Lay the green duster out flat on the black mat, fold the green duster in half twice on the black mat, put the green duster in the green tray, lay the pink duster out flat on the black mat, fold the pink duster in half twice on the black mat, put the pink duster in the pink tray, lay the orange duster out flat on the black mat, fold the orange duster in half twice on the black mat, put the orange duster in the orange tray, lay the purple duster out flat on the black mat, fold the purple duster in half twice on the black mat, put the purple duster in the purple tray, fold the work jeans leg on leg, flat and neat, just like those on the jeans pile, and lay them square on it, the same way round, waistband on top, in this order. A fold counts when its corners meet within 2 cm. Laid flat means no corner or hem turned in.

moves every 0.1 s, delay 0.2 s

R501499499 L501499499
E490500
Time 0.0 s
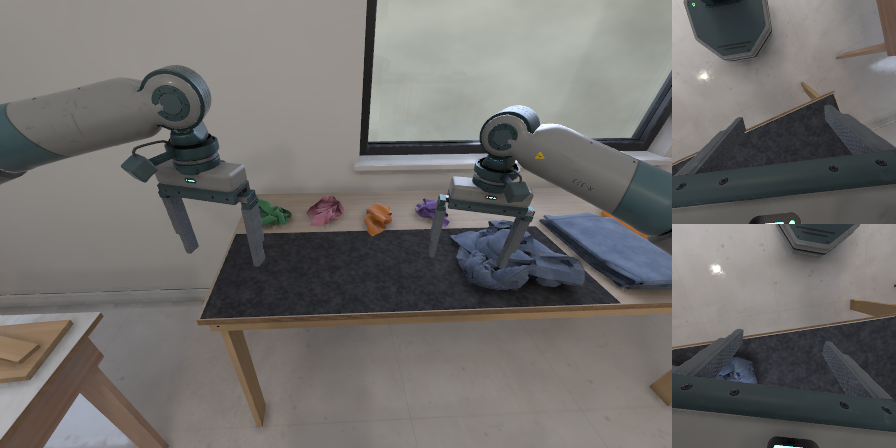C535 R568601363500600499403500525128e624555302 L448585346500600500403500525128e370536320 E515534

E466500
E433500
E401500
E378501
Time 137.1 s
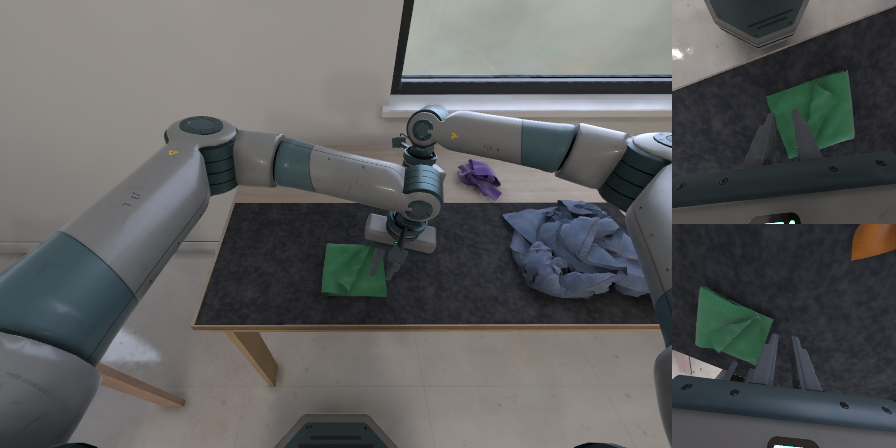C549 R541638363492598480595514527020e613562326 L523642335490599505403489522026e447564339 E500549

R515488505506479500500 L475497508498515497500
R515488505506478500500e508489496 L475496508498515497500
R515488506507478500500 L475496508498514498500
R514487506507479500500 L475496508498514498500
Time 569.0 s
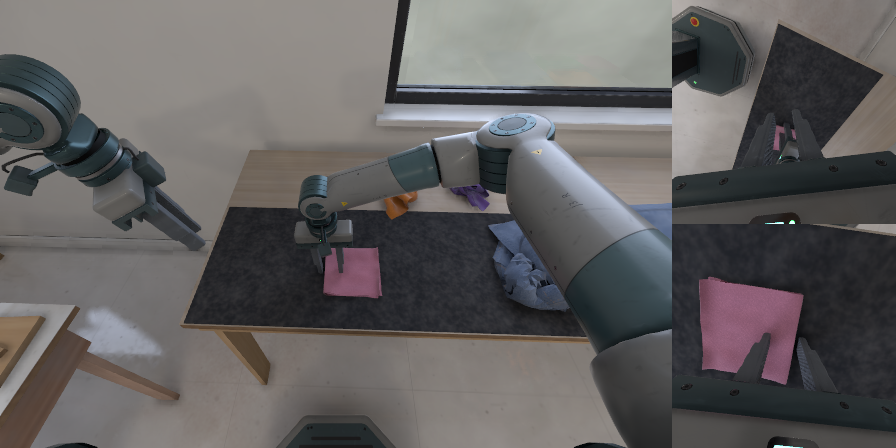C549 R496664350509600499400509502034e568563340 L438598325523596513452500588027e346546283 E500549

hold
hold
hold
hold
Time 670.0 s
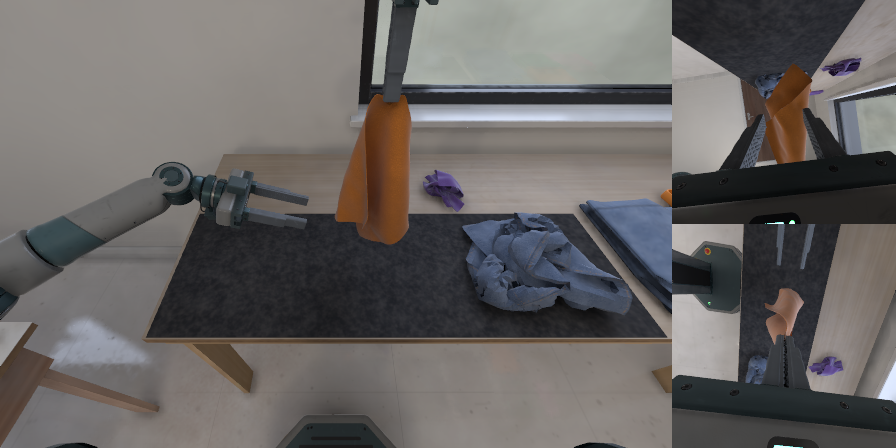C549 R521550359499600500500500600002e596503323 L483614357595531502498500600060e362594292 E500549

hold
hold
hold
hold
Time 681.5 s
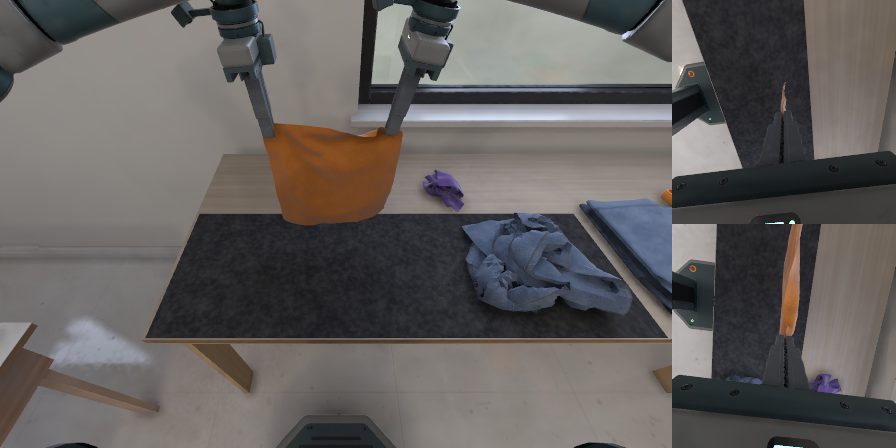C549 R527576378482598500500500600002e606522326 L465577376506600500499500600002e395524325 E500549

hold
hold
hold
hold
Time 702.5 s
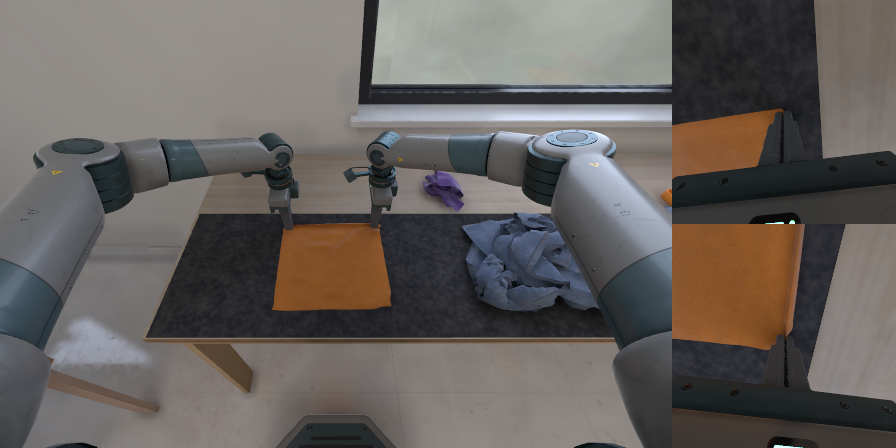C549 R529663390500600500499500600002e590566336 L463662387500600500499500600002e403568331 E500549

R501461479504500500500 L498462479504500500500
R501462475504500500500 L499463477504500500500
R502464472504500500500 L500466475504500500500
R503467470504500500500 L500468473504500500500
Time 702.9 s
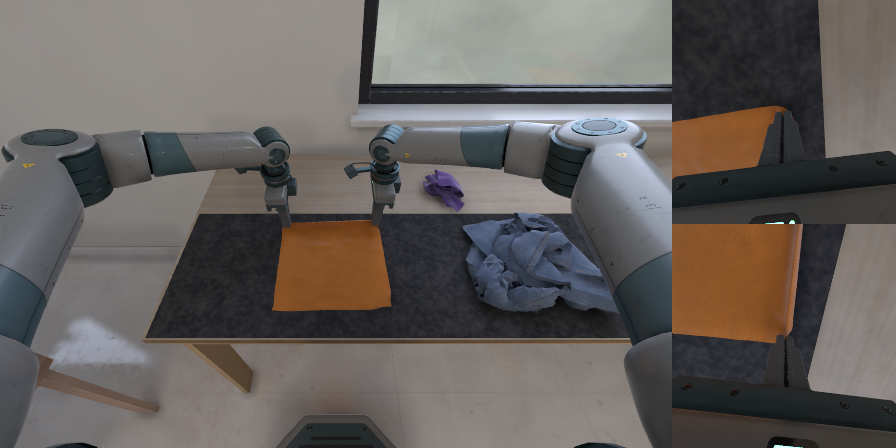C549 R529653386499600504499496600002e596559334 L463653382500600505499495600002e396562329 E500549

R502470468504501500500 L500470469504500501500
R502473465504501500500 L500472465504500501500
R502477463504500499500 L501475462504500501500
R502481461504500499500e515485493 L501479461504500500500e486485493
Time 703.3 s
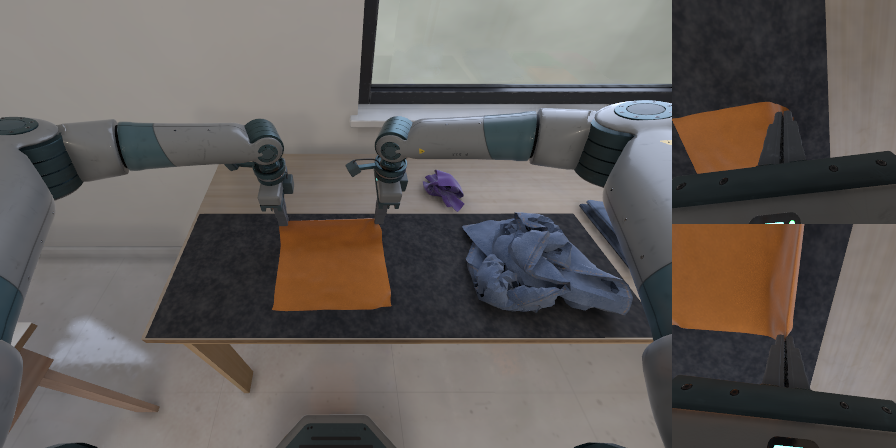C549 R529643377499600509499491600002e604553332 L463643374500600510499490600002e390557326 E500549

R503486460505500499500 L501485460505500500500
R503492459505500500500 L501492459505500500500
R502498457505500500500 L501498457505500501500
R501503457505500500500 L500504456505500501500
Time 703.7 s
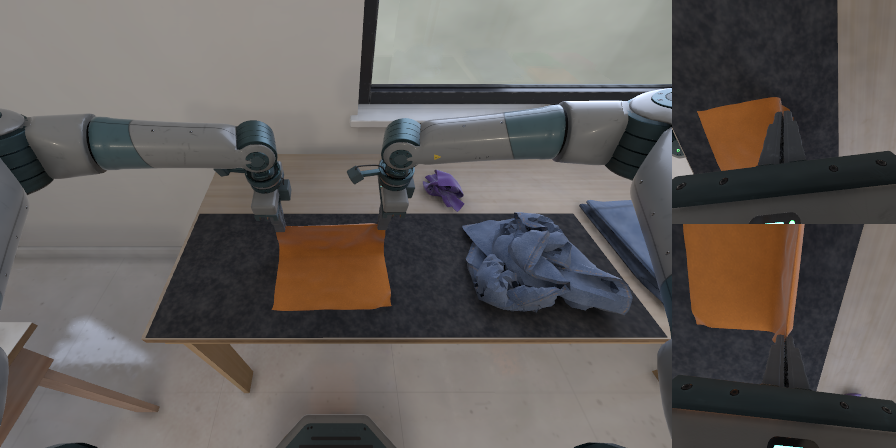C549 R529637365499599515499485599002e609548329 L464637362500599515499485599002e385553324 E500549

R501509458505500500500 L499510456505500501500
R501514460505500500500 L499514457504500500500
R501519462505500500500e500515500 L500519460504500500500
R501524464504501500500 L501523463504500500500e501520499
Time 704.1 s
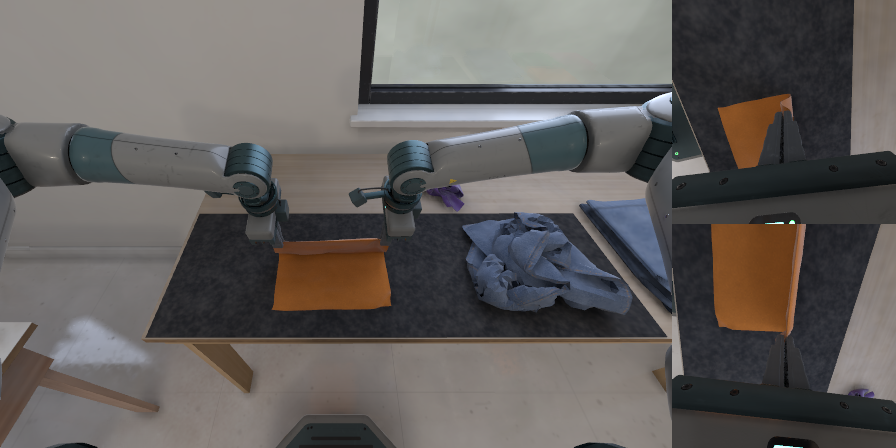C549 R530638352499598520499480598002e612551328 L464638349500598521499479598002e382555322 E500549

R501529467504500499500 L501528467505500500500
R501532471504500500500 L501530470505500500500
R500537474505500500500 L501535473505500500500
R500538477505500500500 L501536477504500500500
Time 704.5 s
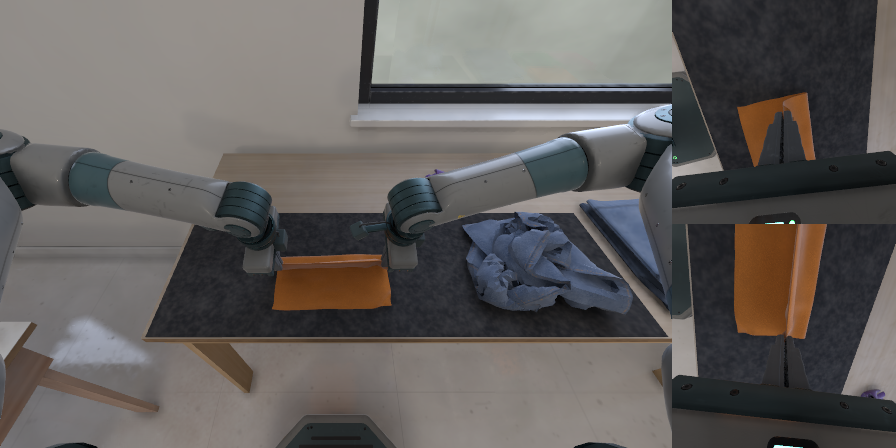C549 R530646342499597525499475597002e611557328 L464646338500597526499474597002e382563322 E500549

R500533482 L500531483504500501500
R501524487503500500500 L500524488
R501514492
L500507496501500500500
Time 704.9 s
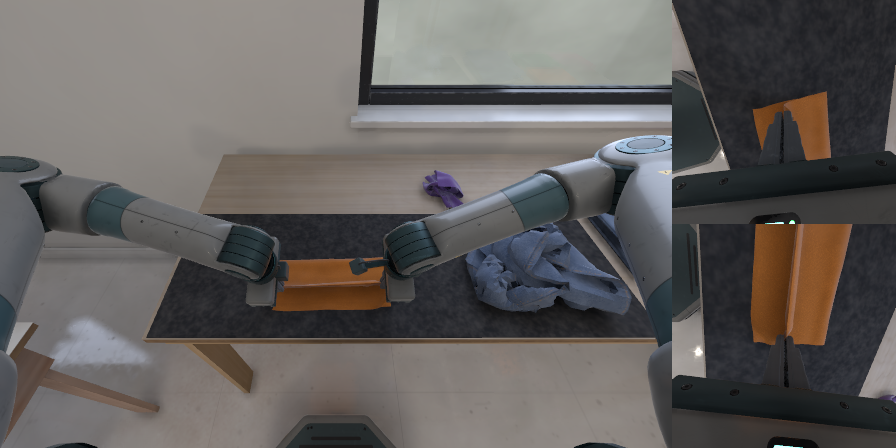C549 R530658335499596529499471596002e609568328 L465657331500595530499470595002e384573321 E500549

hold
hold
hold
L499499499
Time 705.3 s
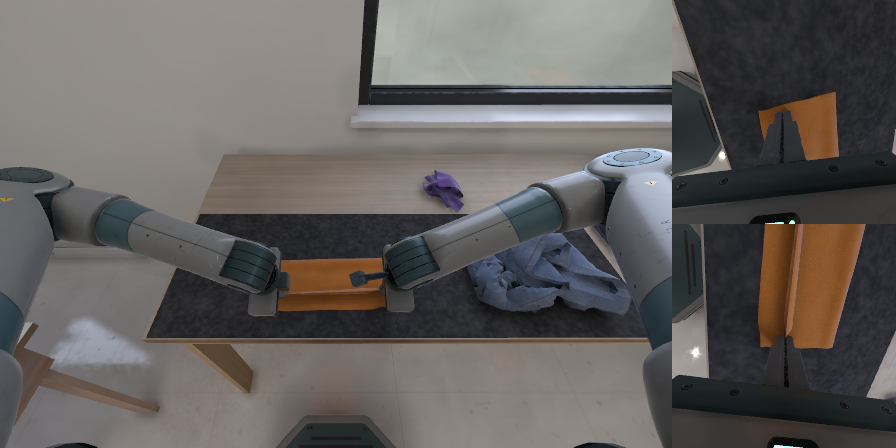C549 R530660334499595530499470595002e609570328 L465660330500595531499469595002e384575321 E500549

hold
hold
R500500498496500500526 L499499498496500500526
R501500496491500499500 L499500496491500500500
R500501492485500499500 L499502493485500500500
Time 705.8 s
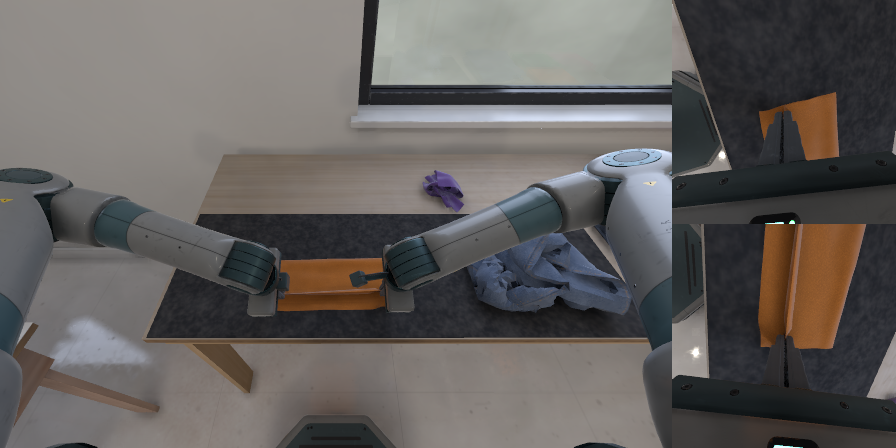C549 R530660334499596530499470596020e609570328 L464660330500595530499470595010e384574321 E500549

R500502488481500500500 L499503489481500500500
R499502483480500500500 L500503484479500500500
R499502479480500500500 L501502480480500500500e502491503
R499501476483500500500 L501501476483500500500
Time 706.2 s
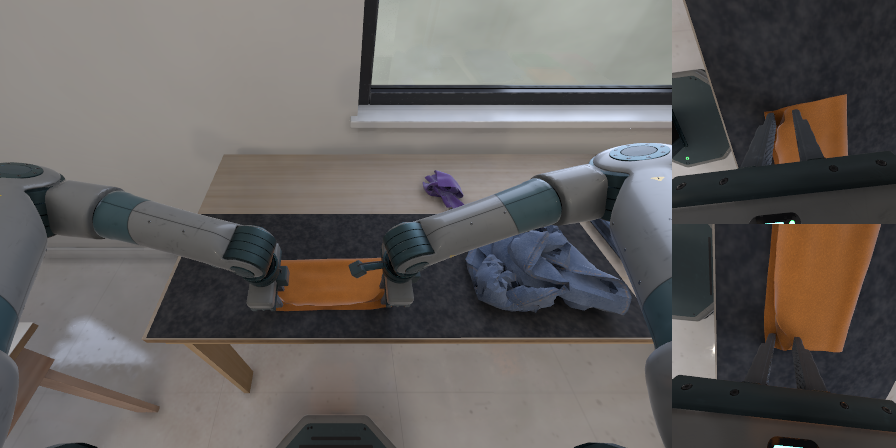C549 R531662331500599512499488599028e610567328 L464661327500599512499488599028e383571321 E500549

R499500476486501501500 L501500476487500500500
R500500479491501500500 L500500479491500500500
R501500484494500500500 L500500484494500500500
hold
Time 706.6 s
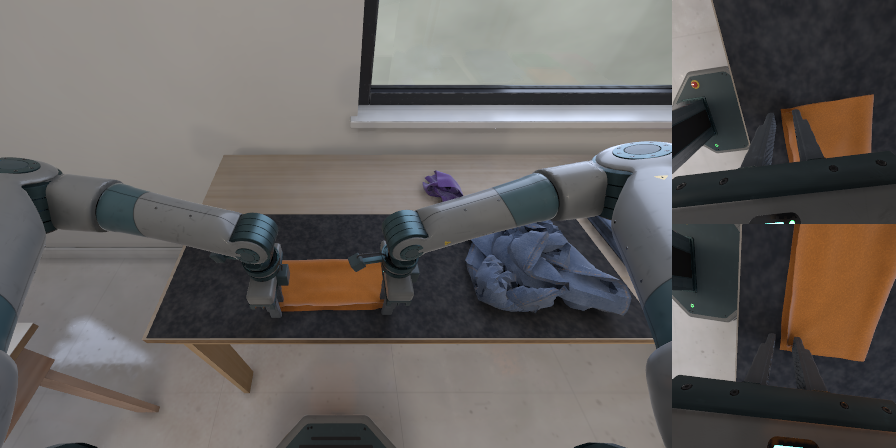C549 R530662324500600496499504600028e610567328 L464661320500600496499504600028e383570321 E500549

R500499495498500500500
hold
R500499499
hold
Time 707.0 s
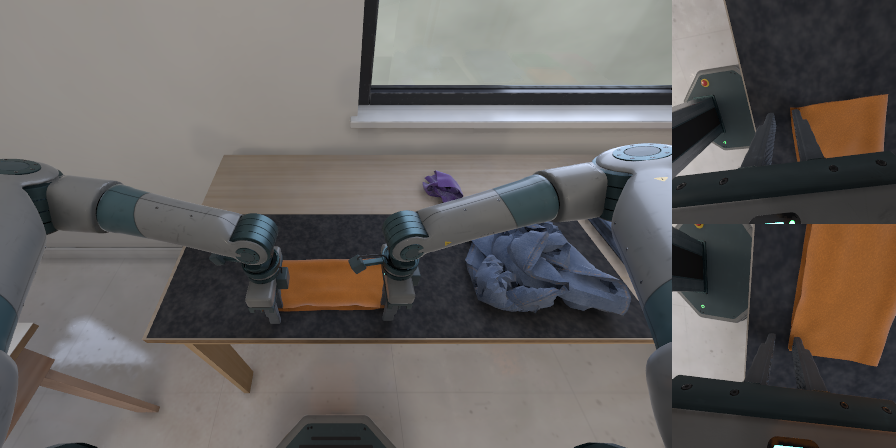C549 R530663321500600493499507600028e610567328 L464662318500600493499507600028e383571321 E500549

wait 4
L500499500
hold
hold
R499495497e499494502 L500492498
R499489496 L500484496500499500500
R499481496501501500500 L500476496501495500500
R500475497501502500500 L499471498501491500500
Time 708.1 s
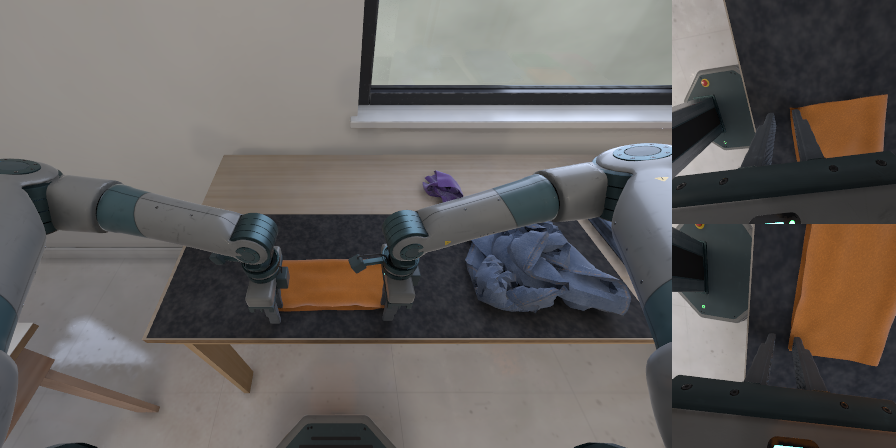C549 R530662321500600493499507600028e610566328 L464661318500600493499507600028e383570321 E500549

R501472501502505500500 L498469502502486500500
R502472506503508500500 L496470506503483500500
R501475513504511500500 L493475510504481501500
R500478518504511500500 L491480514504481501500
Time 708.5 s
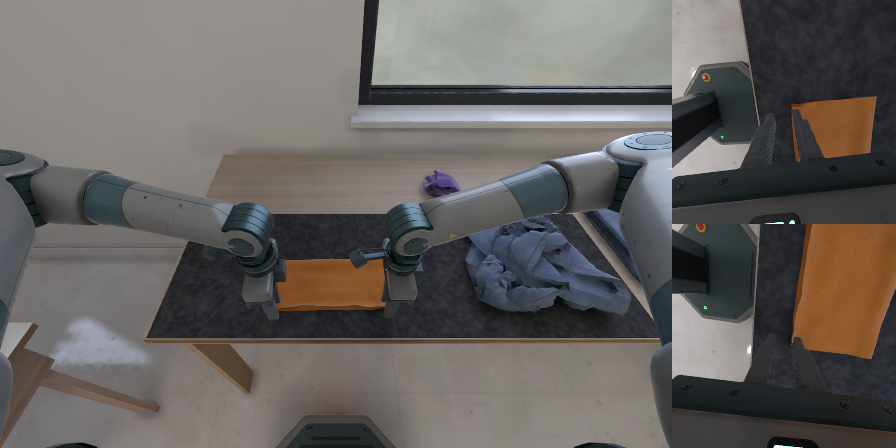C549 R530654321500600494503506600028e611561328 L464652318501600495489505599028e381565321 E500549

R500483519504510499500 L491487513503484501500
R501487516503507499500 L492492512502487501500
R501492510 L495496508
R501496505501502500500 L497498504501496500500
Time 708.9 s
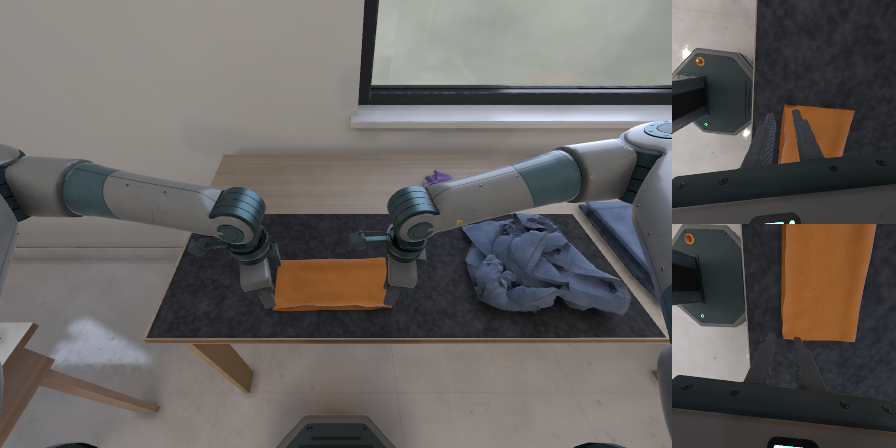C549 R531648327499600499514502599028e612557328 L461646322500600499470501595028e378562319 E500549

R501498501
hold
hold
R496497505500505499514 L500500498500496500514
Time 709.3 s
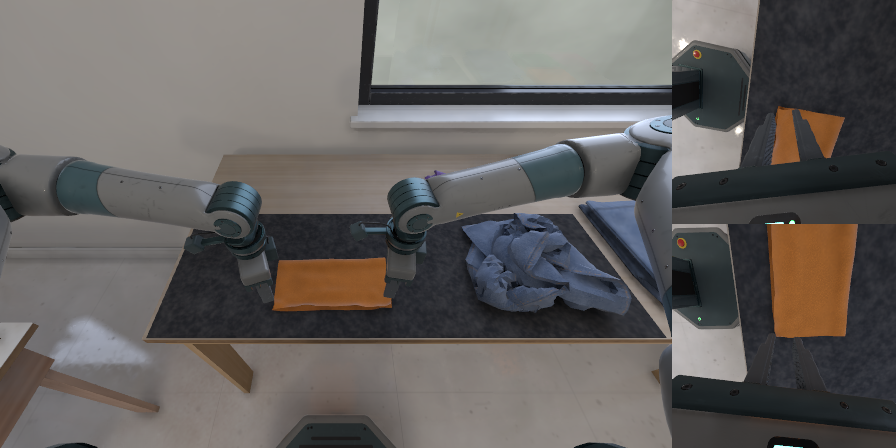C549 R531647329500600500516500599028e612557328 L460646324500600500465500594028e377562319 E500549

R492496511499509498500e487495507 L500500498500492500500e501499501
R485494518498515497500 L500500498500487500500
R481493521498519496500 L501500498500484500500
R477492524498522496500 L501500497500481500500
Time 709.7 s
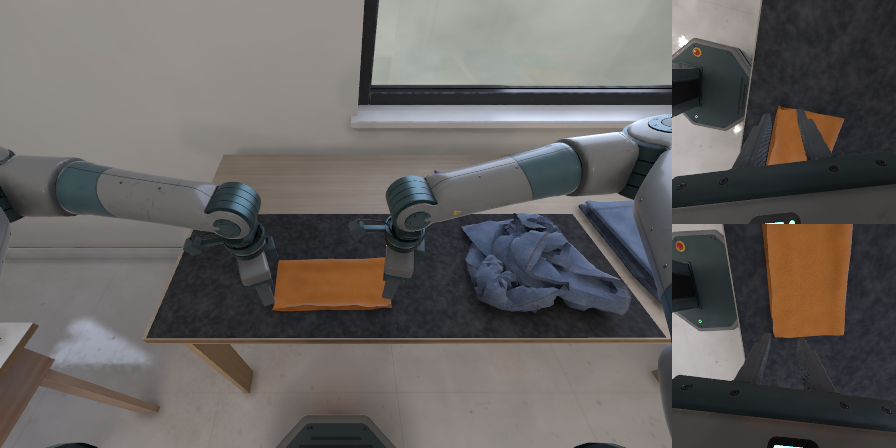C549 R529646331501600499522501598042e609556329 L460646324500600500460500592042e377562319 E500549

R476492525498523496500 L501500497500480500500
R473493524498523496500 L501501497500480500500
R471494522498523496500 L502501497500480500500
R468495521497523496500 L502501498500480500500
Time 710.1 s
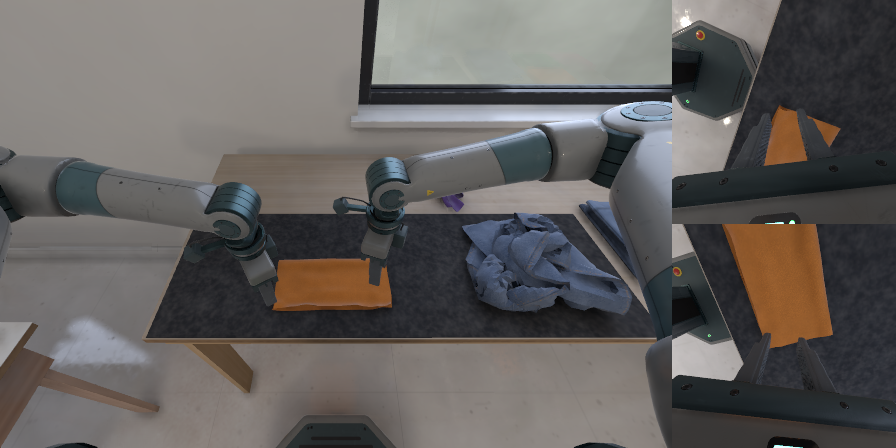C549 R523644338505600496544502590042e599555334 L460646323500600500443500582042e378563318 E500549

R467497520497523495500 L502501499500480500500
R466497518497523495500 L502501499500480500500
R465497516498524496500 L502502499500480500500
R465498514498524496500 L502502499500480500500
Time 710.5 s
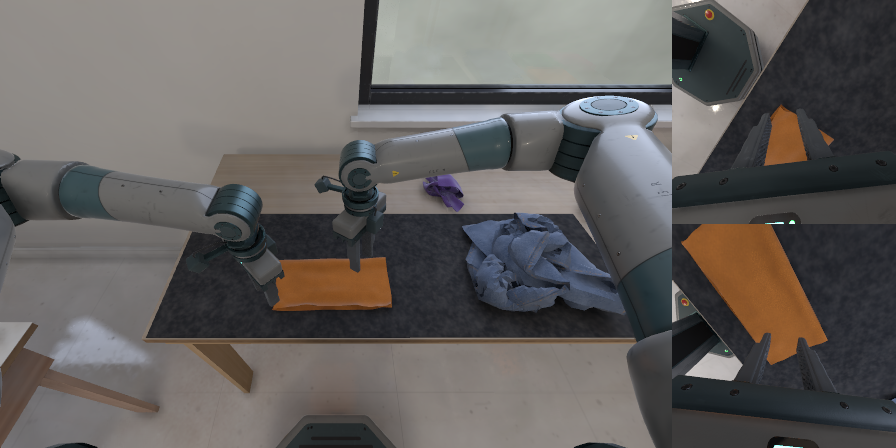C549 R513642345508599490565502576042e586555338 L461646323500600500426500567042e378565318 E500549

R463499512497523496500 L502502499500480500500
R460502510496523496500e453505506 L503502499500480500500
R456504509496523496500 L504504500500480499500e501505500
R452507509496523497500 L505506501500480499500
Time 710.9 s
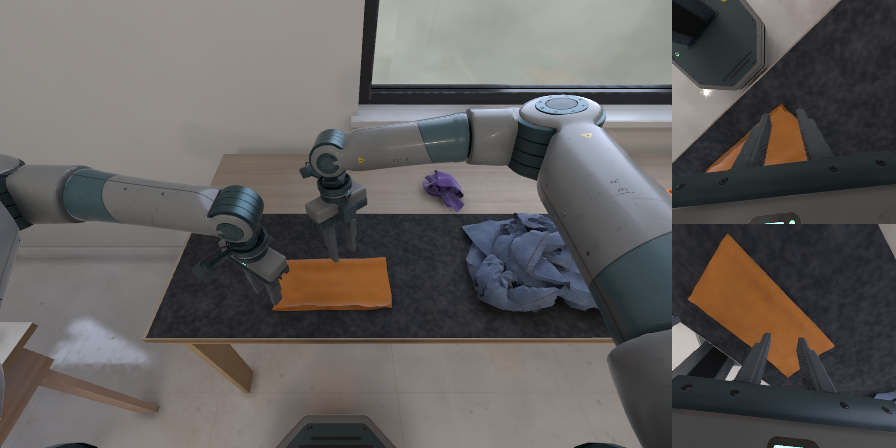C549 R502642349510598485583501556042e573557340 L461647323500600500413500550042e378567318 E500549

R450509509496523497500 L506508502500480498500
R449512507496523497500 L506510502500480498500
R449514506496523497500 L507511503500479498500
R451518502496523497500 L507513503500479499500
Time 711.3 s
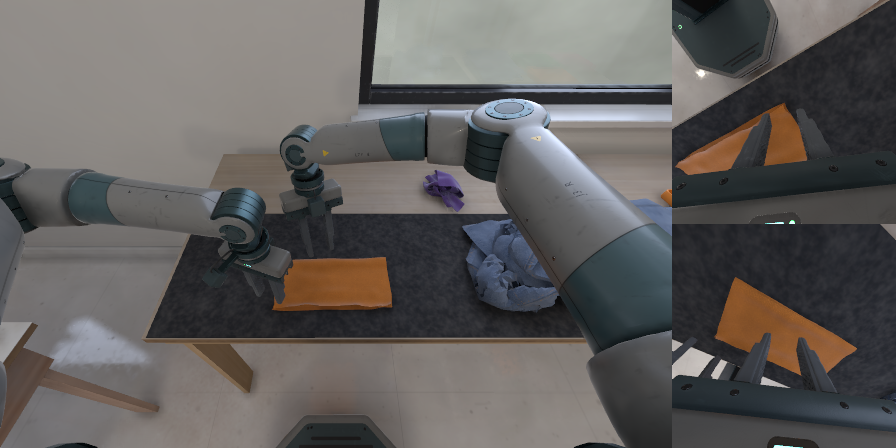C549 R487644352509597477594499534042e556560340 L463649323502600500404502529042e379569318 E500549

R454521499496521498500 L506514503500480499500
R463522496497517499500 L505512502500484499500
R474520496498512500500 L504509502500488499500
R485513496 L503505501
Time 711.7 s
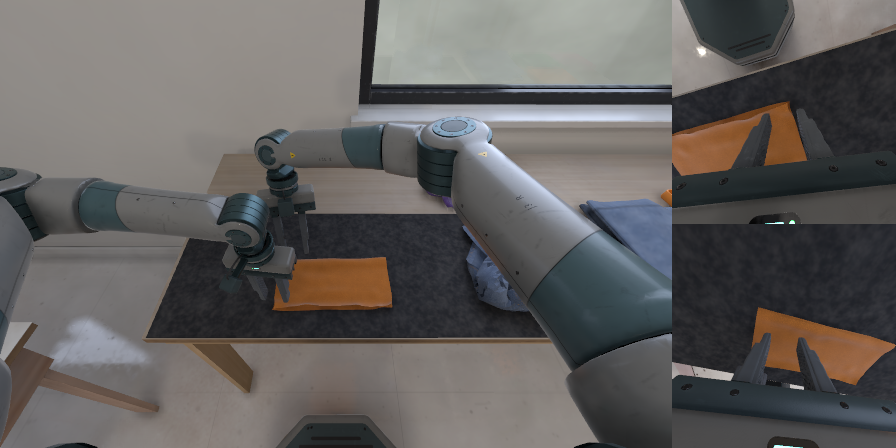C549 R472650353506595470599497510042e540567338 L465653324503600500400503507042e380574318 E500549

hold
hold
hold
L501499499
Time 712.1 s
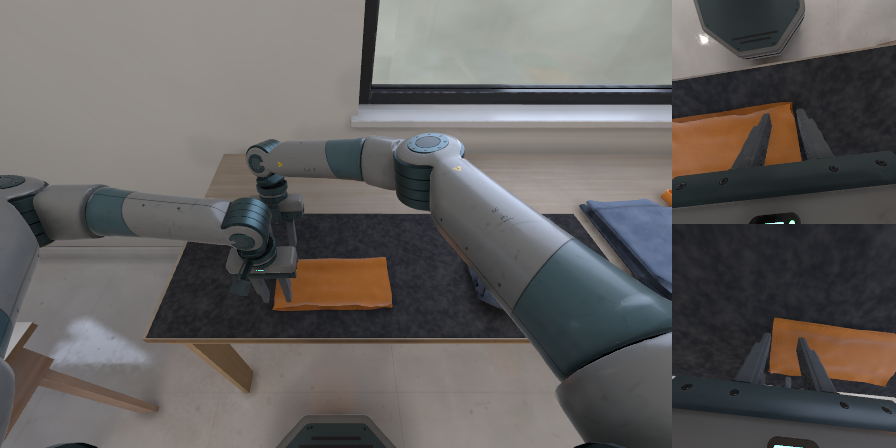C549 R466655352504595468600497502042e536570336 L465655325504600500400504499042e380575317 E500549

hold
hold
hold
hold
R502499499 L502499499
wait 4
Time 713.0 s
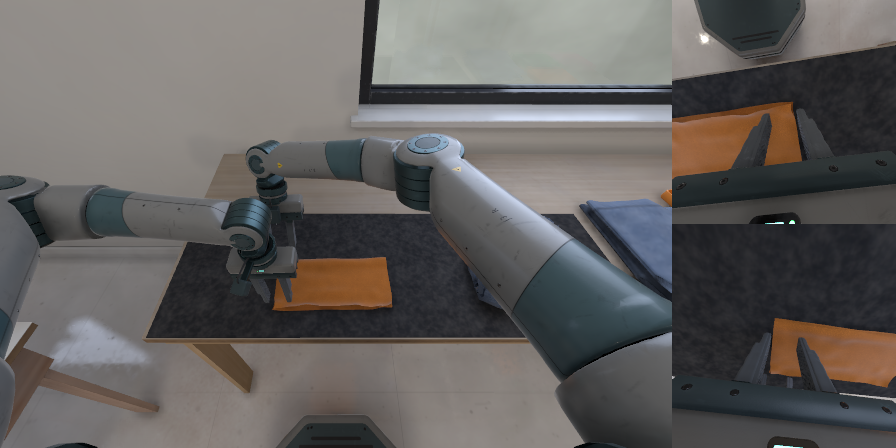C549 R466655352504595468600497502042e537570337 L466655325504600500400504499042e380575317 E500549

R500503501 L501503499
R500508503 L501508500
R499515503 L501515500
R500520504 L500519500
R500519502 L500519499
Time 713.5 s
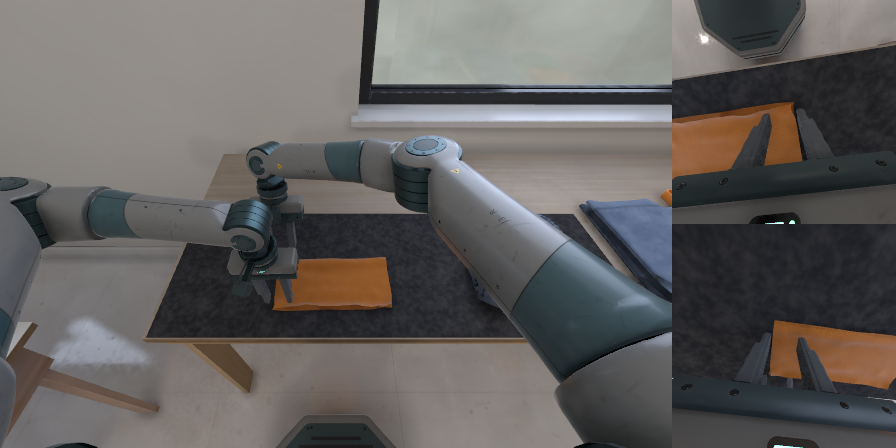C549 R466657353504595468600497502042e535571336 L466658325504600500400504499042e380577317 E500549

R500515501 L501515498
hold
R501503500
hold
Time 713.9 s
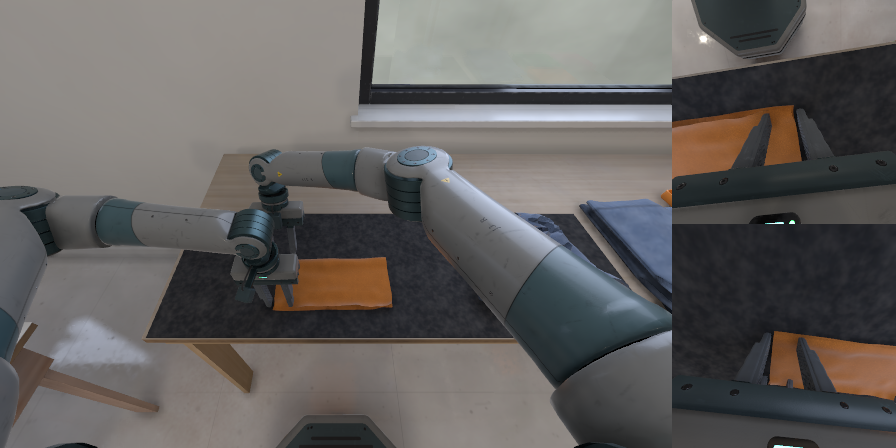C549 R466662354504595468600497502042e533575335 L466663325504600500400504499041e381580316 E500549

L501502499
hold
hold
R505501499500500500493 L505502499500500500493
R508501499 L509502499e509500506
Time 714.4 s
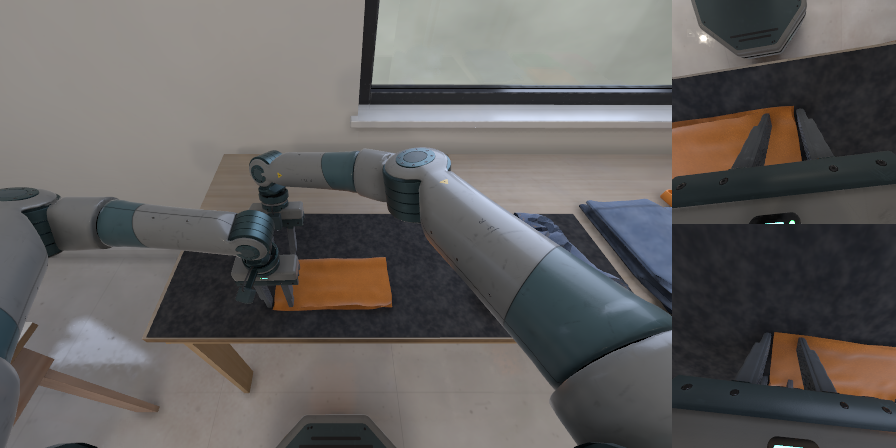C549 R466663354504595468600497502042e533575335 L466663325504600500400504499041e381580317 E500549

R509501499 L508502499500500501495
R507501499500500500495
L504502499
hold
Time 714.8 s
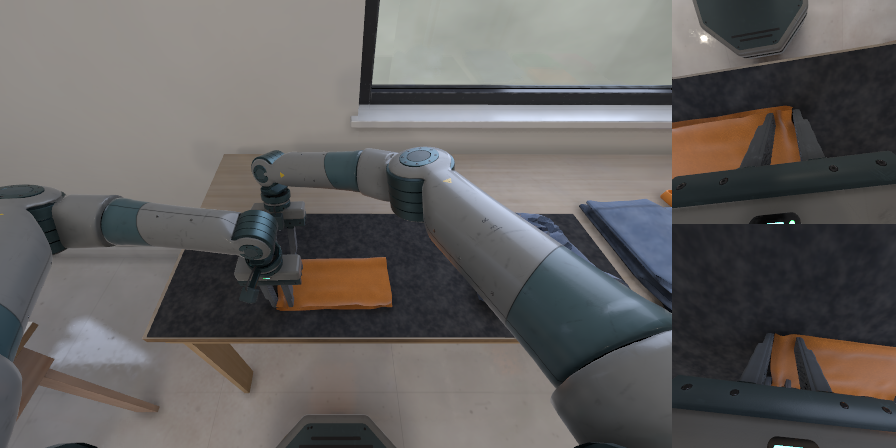C549 R467662354503595468600497502029e535575336 L467663325504600500400504499029e383580318 E500549

hold
hold
hold
R507501499500500500493 L507502499500499500493
R510500499 L510502498
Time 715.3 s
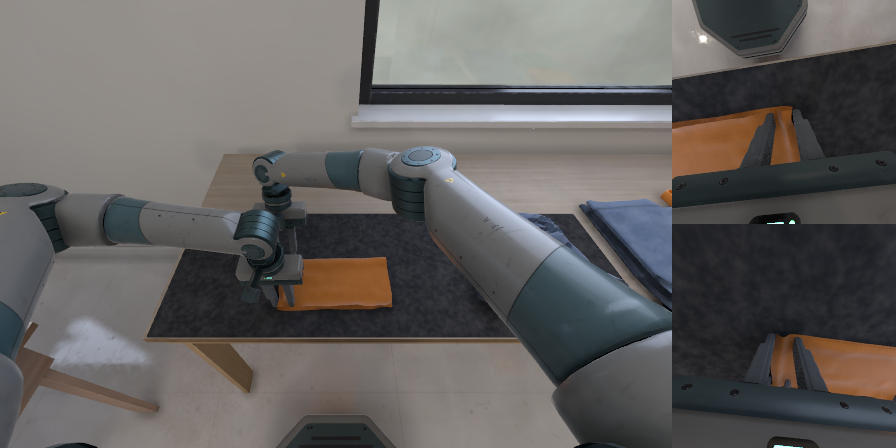C549 R467662354503595468600497502029e535575336 L468663325504600500400504499029e383579319 E500549

R510500499500500500495 L509502498500500500496
hold
hold
hold
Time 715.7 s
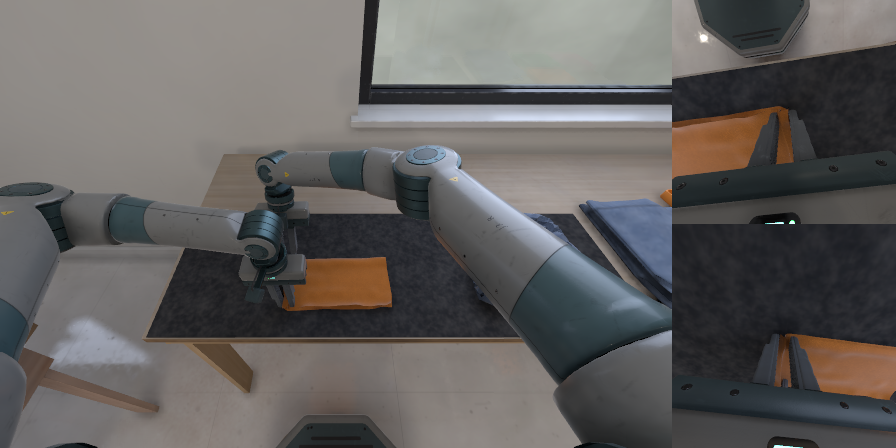C549 R469662354503595468600497502017e538574336 L470663325504600500400504499017e385580319 E500549

hold
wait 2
R502501499500501500493 L502502498500500500493
hold
R501501499500500500496 L501503498500499500495
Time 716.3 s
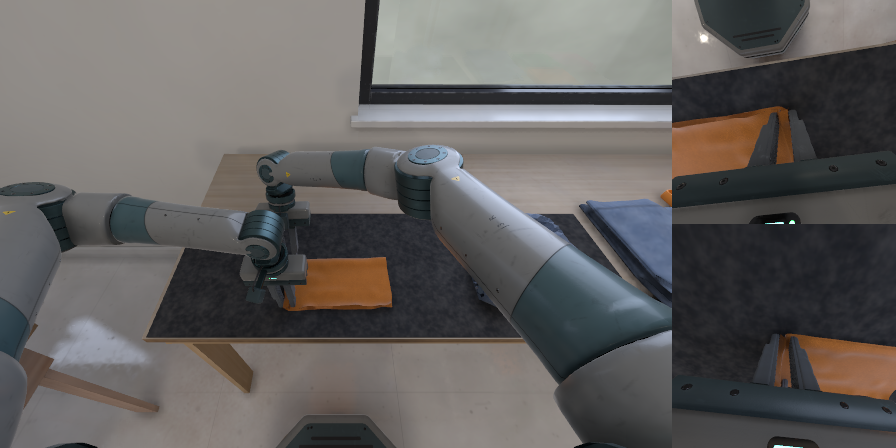C549 R470662354503595468600497502017e538574336 L470663325504600500400504499015e385580320 E500549

hold
R502501500500500499497
hold
L501503498500500500496
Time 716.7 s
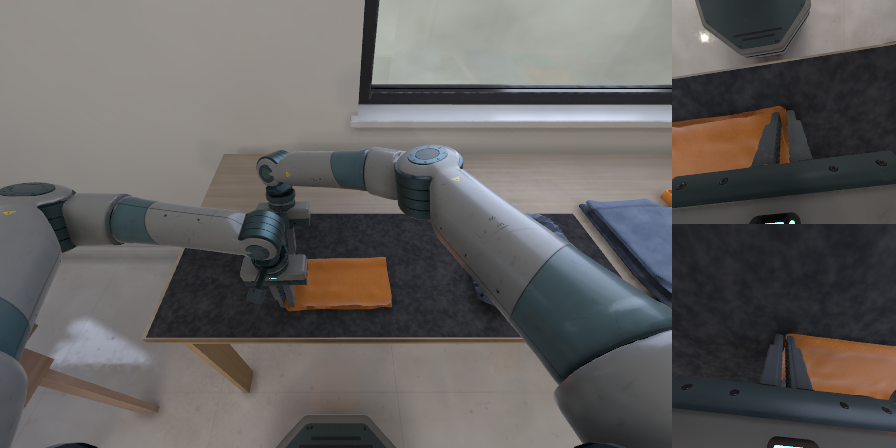C549 R469662354503595468600497502005e537574336 L470663325504600500400504499011e385580319 E500549

R502501500501500500500
hold
hold
hold
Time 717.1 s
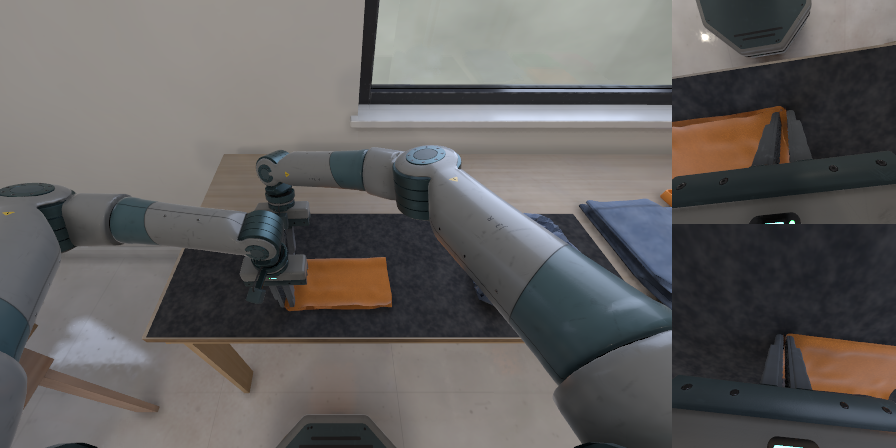C549 R469662354504595468600497502005e537574336 L470663325504600501400504499011e385580319 E500549

L499499498499500501514
L498496498499500501504
L499495499
L500496499500500500500
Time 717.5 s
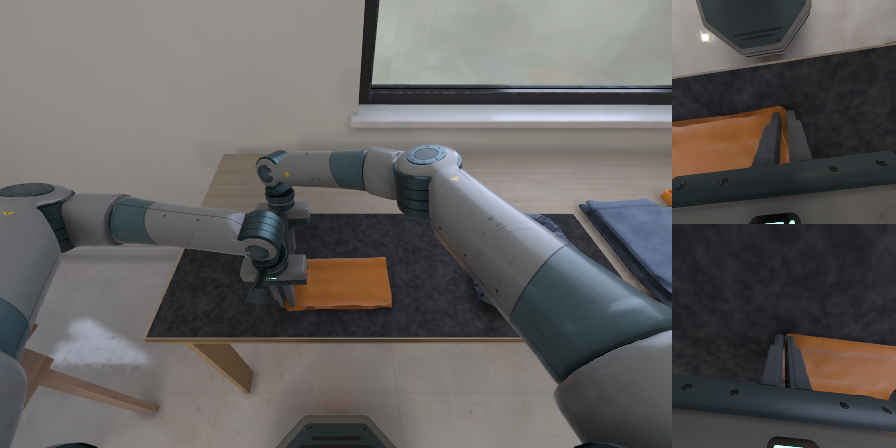C549 R469662354504595468600497502005e537574336 L470663325504600500400504499025e385580319 E500549

hold
hold
hold
hold
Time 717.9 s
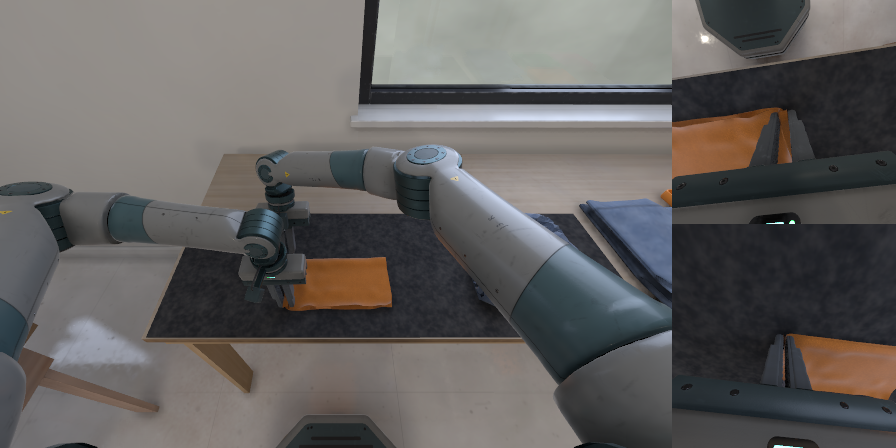C549 R469662354504595468600497502004e537574336 L470662325504600500400504499015e384580319 E500549

hold
L500499500500500500494
L500498500
hold
L500498499500500500495
hold
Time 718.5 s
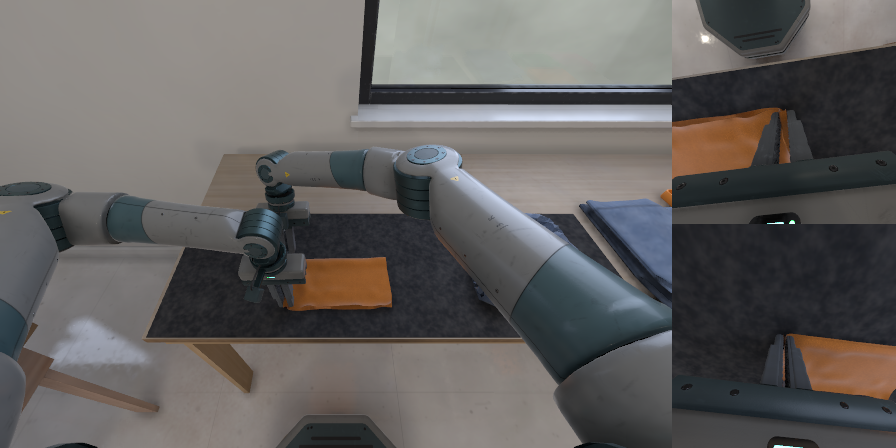C549 R469662354504595468600497502004e537574336 L469661325504600500400504499012e384579319 E500549

hold
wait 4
L503499500500500500519
L504499500
L507499500
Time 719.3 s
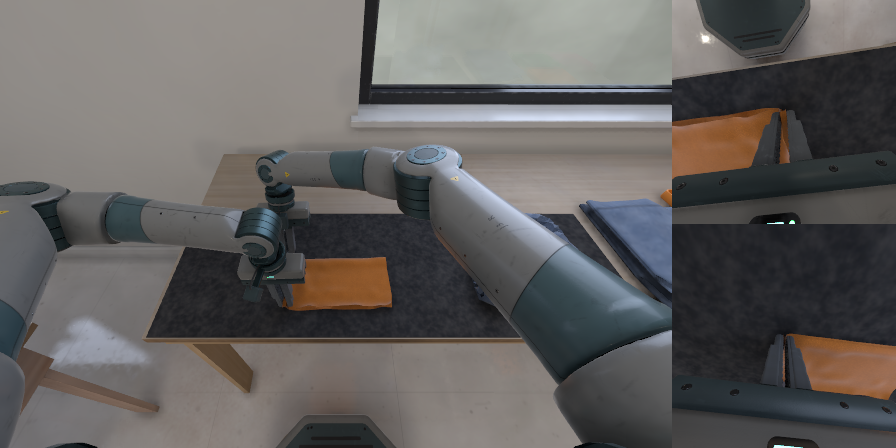C549 R469662354504595468600497502004e537574336 L469661325504600500400504499011e384579319 E500549

L508500499
L508502499
L506505499
L503506499
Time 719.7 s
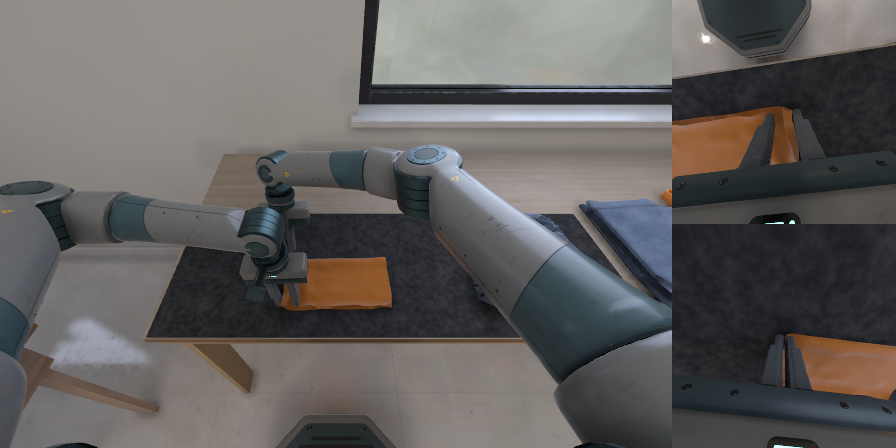C549 R469662354504595468600497502004e537574336 L471661325504600500400504499030e386580320 E500549

L502505499
hold
hold
hold
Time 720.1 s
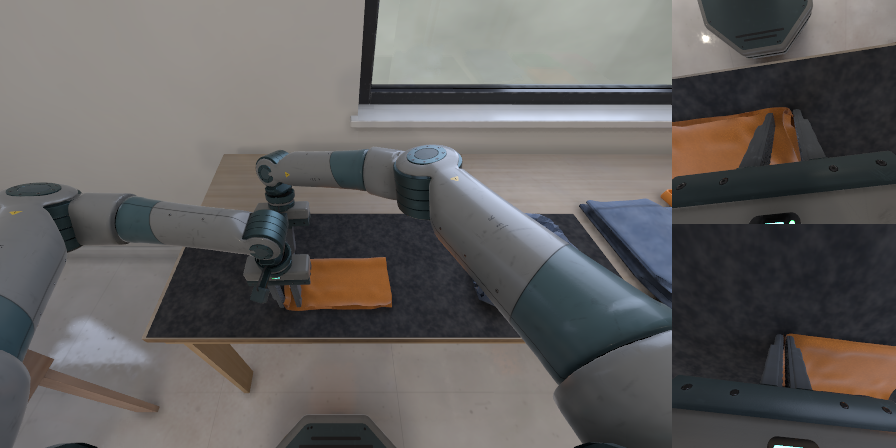C549 R469662354504595468600497502004e537574336 L472663325504600500400504499030e386581320 E500549

L504501499500500501493
L507501499
L507501499500500501493
hold
L503501498500500500497
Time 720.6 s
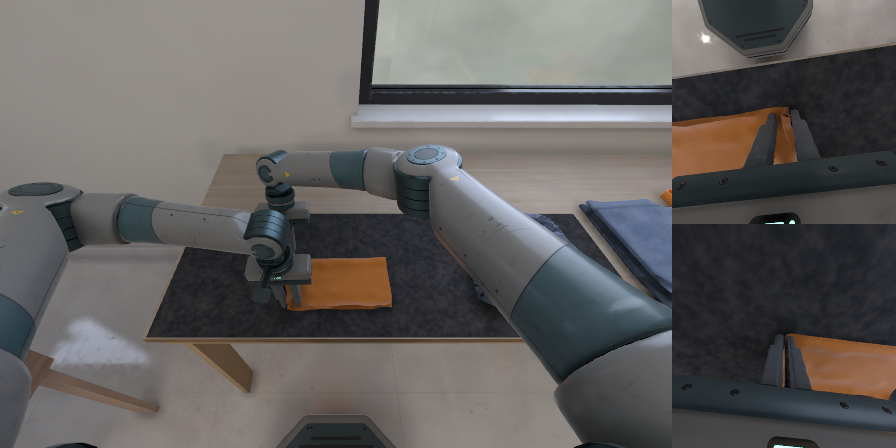C549 R470662354504595468600497502004e537574336 L473663325504600500400504499017e388581321 E500549

hold
hold
hold
hold
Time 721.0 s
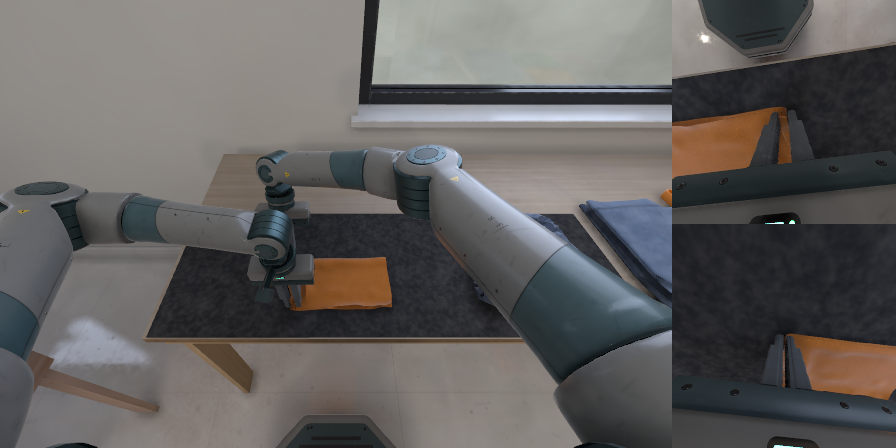C549 R469662354504595468600497502004e537574336 L474663325504600500400504499014e388581321 E500549

L501501498500500500494
hold
hold
hold
L501502498500500500496
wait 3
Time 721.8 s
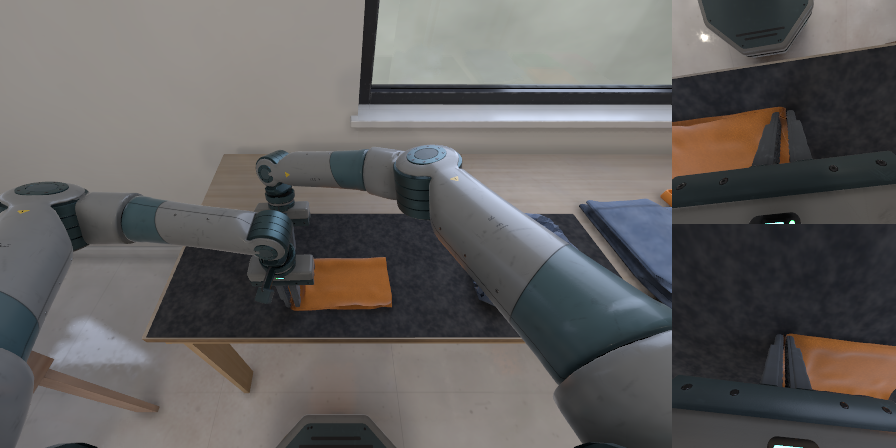C549 R469662354504595468600497502004e537574336 L474663325504600501400504499011e388581321 E500549

R505494499500500501500 L503496499
R508486499500500502500 L506489499499500502500
R512476499500500503500 L510481499499500503500
R515469498500500504500 L514474499500500504490
R518466498500501505500 L516470498500501505500
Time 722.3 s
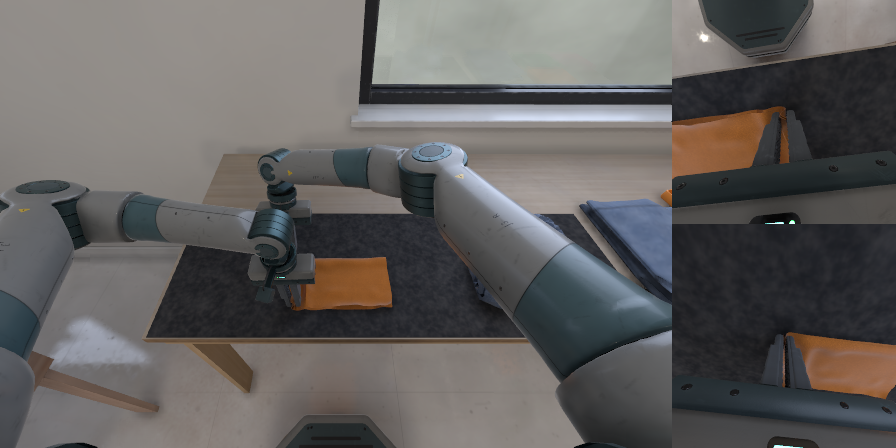C549 R471659354503595468600498502004e541572337 L475660325503600500400503499010e390580322 E500549

R519465498500500505500 L517469498500501505500e526479518
R522467498499500505500 L518469499500500505500
R525469498499500505500 L518470500500500505500
R527472498499500506500 L520473500500500506500
